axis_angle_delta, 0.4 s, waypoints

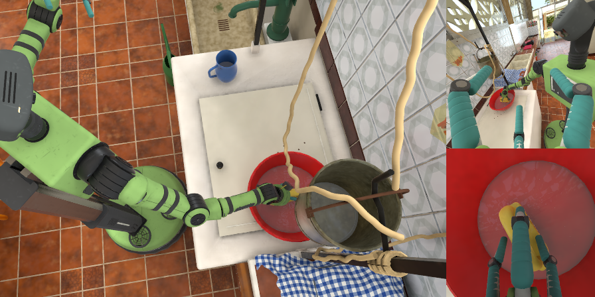R 428 -662 73, 38 -37 -85, -70 -72 0, 66. L 345 61 779, -49 -87 -7, -86 47 22, 102. Camera 100 -553 1379, 25 18 -95, 59 -81 0

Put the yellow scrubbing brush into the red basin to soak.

right position: -0.8 0.8 3.6; rotation: -0.97 -0.04 0.25 0.5; gripper: 6.9
left position: 0.0 0.0 0.0
